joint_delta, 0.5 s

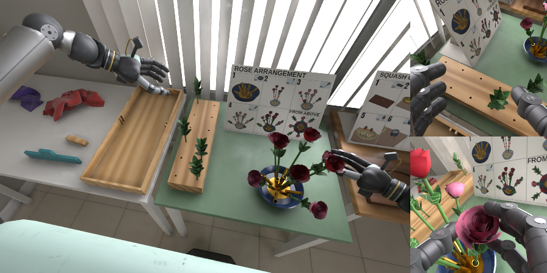R joints -14 51 11 95 -49 30 144, 517 -336 185, 60 77 -23, 66 -63 -40, 43, tips 0 -29 145, 23 15 147, 0 32 146, -23 14 147. L joints 59 62 -45 92 -66 21 143, 618 247 333, 31 -74 -59, -92 -40 1, 74, tips 0 47 145, 23 -45 147, 0 -45 147, -23 -45 146. Torso joints 781. Base. Camera 127 13 739, 59 11 -80, 18 -98 0

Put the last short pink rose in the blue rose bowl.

R500495494498502498494485t500509498i500496499m500495499r500495498 L500500500499500500499499t500500500i500500500m500500500r500499500 B500500500
